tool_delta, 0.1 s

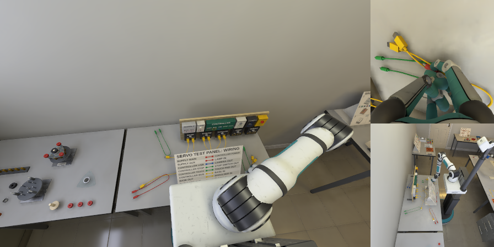R 472 1042 345, 10 93 36, -77 30 -56, 20, tips 0 32 86, 9 -6 145, -3 -10 125, -9 7 145, 18 6 103. Base. Camera 1858, 0 80 60, 100 0 0

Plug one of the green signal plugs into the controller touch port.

R499498493500500500503t500497514i484509488m490491482r514488488l503502488 B500500500
